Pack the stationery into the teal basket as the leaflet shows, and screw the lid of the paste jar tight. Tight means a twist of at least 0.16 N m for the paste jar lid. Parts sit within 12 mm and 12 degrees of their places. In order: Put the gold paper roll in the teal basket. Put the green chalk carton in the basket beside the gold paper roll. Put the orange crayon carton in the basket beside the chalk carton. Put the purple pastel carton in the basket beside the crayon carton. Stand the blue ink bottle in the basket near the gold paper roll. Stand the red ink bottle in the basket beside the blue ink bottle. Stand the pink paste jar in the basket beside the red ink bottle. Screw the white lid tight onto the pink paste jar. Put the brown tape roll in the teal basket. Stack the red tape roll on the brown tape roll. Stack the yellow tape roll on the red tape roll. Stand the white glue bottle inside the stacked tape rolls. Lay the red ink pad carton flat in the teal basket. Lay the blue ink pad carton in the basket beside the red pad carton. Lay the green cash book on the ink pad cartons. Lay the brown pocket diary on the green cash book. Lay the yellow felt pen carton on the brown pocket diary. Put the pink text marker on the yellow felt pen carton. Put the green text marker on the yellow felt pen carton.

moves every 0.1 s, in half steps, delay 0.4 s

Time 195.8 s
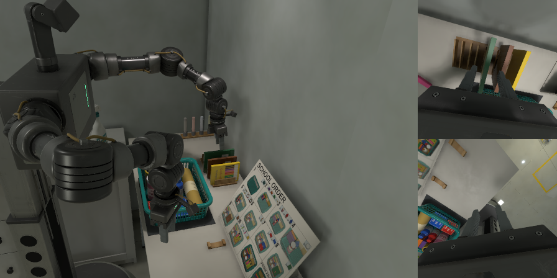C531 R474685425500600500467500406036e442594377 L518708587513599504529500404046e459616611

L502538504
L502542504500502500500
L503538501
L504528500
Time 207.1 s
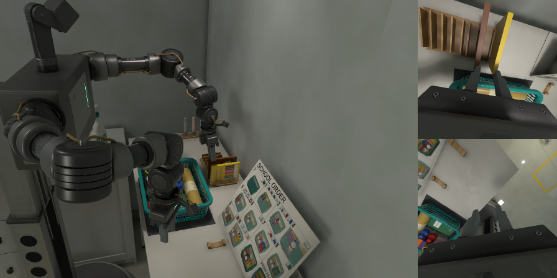C531 R474685425500600500467500406036e442594377 L511711567515599497527493404030e460618608

hold
hold
hold
L498508501
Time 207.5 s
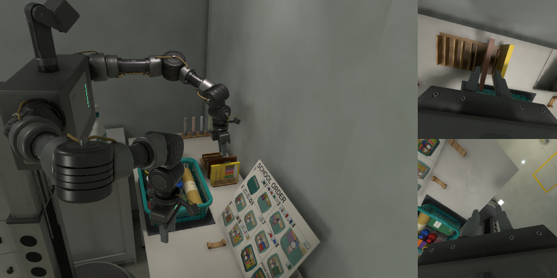C531 R474685425500600500467500406036e442594377 L520710575513599503527499404030e462618600

L497520504
L496534506
L498544505
L500546504
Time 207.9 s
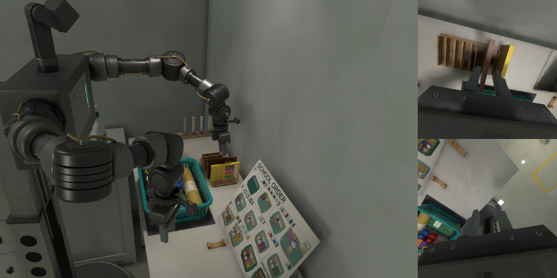C531 R474685425500600500467500406036e442594377 L521710575513599503527500404030e462617600

L504538504
L504526503
L502514499
L500506500
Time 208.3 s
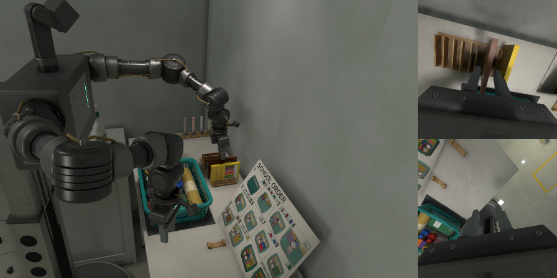C531 R474685425500600500467500406036e442594377 L520716576513599504527500404030e462622600

hold
hold
hold
L500498500502500499470
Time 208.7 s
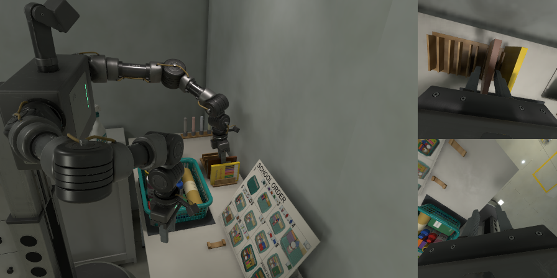C531 R474685424500600500467500406036e442594377 L521722576513599504527500404030e462626598

hold
L498500501500500500500
L498500501
hold
hold
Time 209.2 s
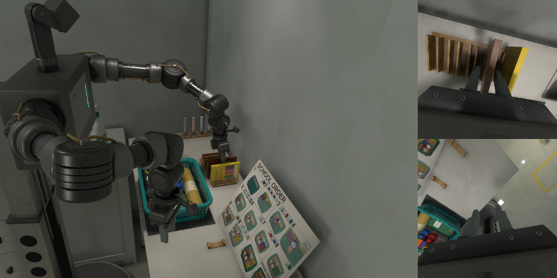C531 R474685425500600500467500406036e442594377 L521723576513599504527500404030e462626598

hold
hold
L498494501
L498482501
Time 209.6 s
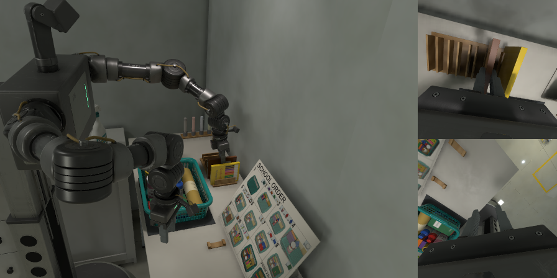C531 R474685424500600501467501406036e442594377 L521722576514599504527500404011e462626598

L498460501
L496440502
L499416503
L498400501e497426513
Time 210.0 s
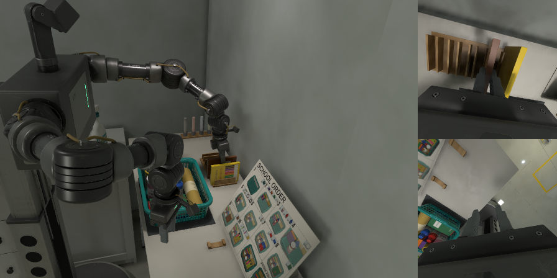C531 R474685424500600500467500406036e442594377 L521722576514599503527499404011e462626598

L495388494
L486392480497500499500
L464416451490500498500
L441450424485500497500
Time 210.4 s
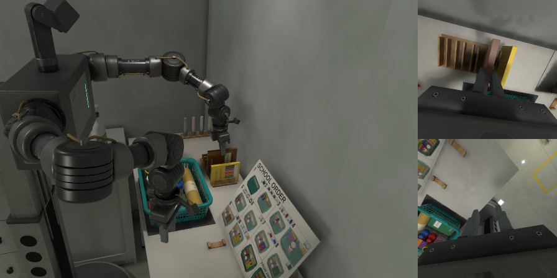C531 R474685425500600500467500406036e442594377 L521709576514599504527500404011e462618601

L424488408482500496500
L418510405479500495500
L414518402479500495500
L417514403479500495500
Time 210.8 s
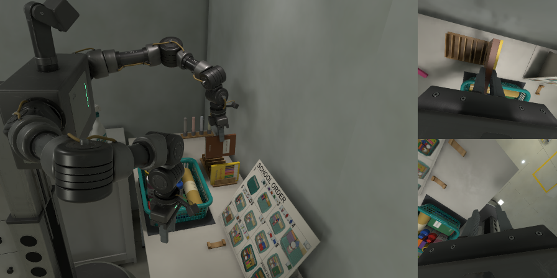C531 R474685424500600500467500406036e442594377 L516689570515599500527496404011e460604605

L417516399478500496500e504526491
L416520397478500496500
L417522399480502497500
L417518399479502495500
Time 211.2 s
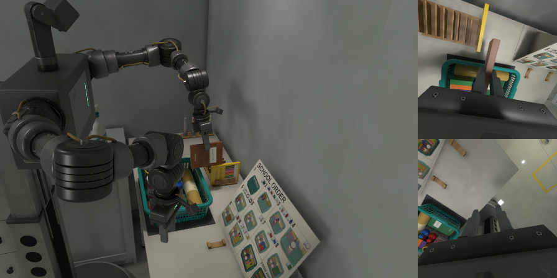C531 R474685425500600500467500406036e442594377 L502690553519598489527484405011e458606611

L420522404479500495500
L419530411480500497500
L434548428485500497500
L456562448490500498500
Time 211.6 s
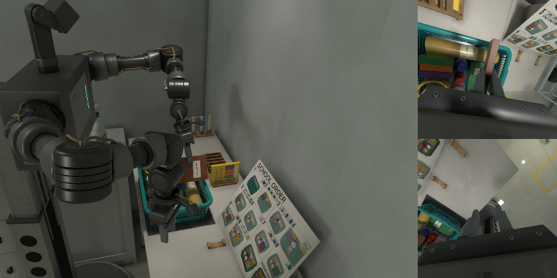C531 R474685425500600500467501406036e442595377 L483695530523594474526468409011e460613608

L477558473495500498500
L494540492
L498520501
hold
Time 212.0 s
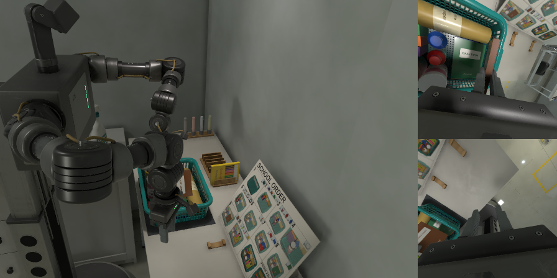C531 R474685424500600500467501406036e442595377 L469703513526589463525457413011e463623599

hold
L500498500
hold
hold
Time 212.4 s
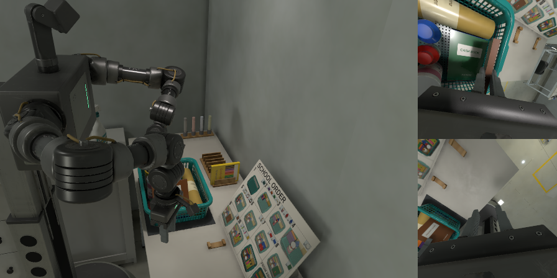C531 R474685425500600500467500406036e442595377 L467710511526588461525455414011e462633596

L501506502498500501500e497500504
L502514504
L502520504
L502526504
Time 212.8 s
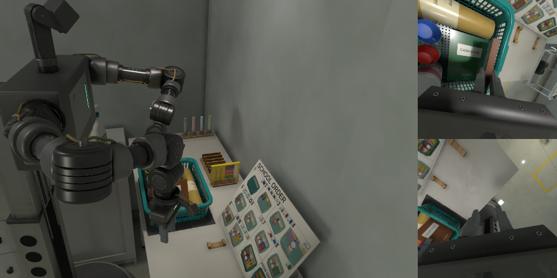C531 R474685424500600500467500406036e442595377 L467710511526588461525455414011e462633596

L504524503
L501520502
L499512503
L498506501
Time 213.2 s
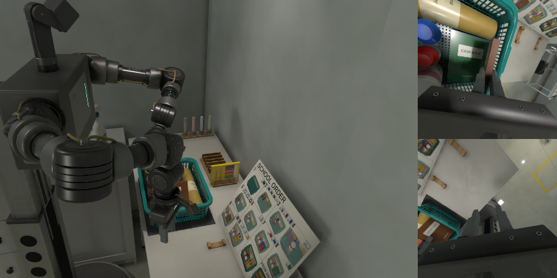C531 R474685425500600500467500406036e442594377 L467713511526588461525455414011e461634597

hold
hold
hold
L500500500500500500521
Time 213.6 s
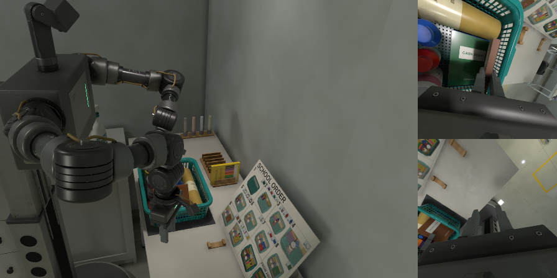C531 R474685425500600500467500406036e442594377 L468717512526588461525455414011e460638598

hold
hold
hold
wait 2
L499502503
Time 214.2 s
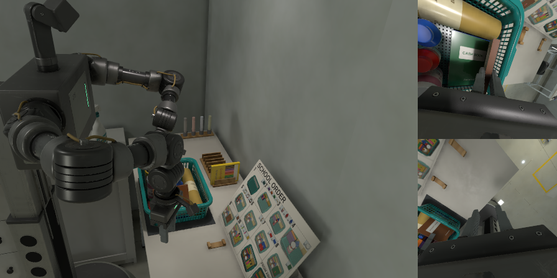C531 R474685425500600500467500406036e442594377 L468717512526588461525455414020e460638598

L496504506
L495508512
L492512520
L492516529
L492520533
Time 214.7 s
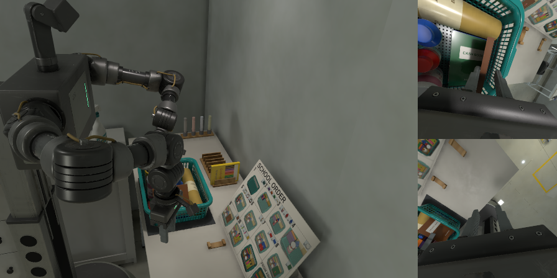C531 R474685425500600500467500406036e442594377 L468717512526588461525455414032e460638598

L493522530
L495524530
L496522527
L492522524
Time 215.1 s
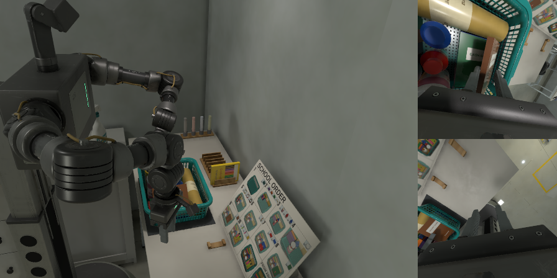C531 R474685424500600500467500406036e442594377 L466720516526588461525455414032e459640602

L492518520
L493514513
L497508508
hold
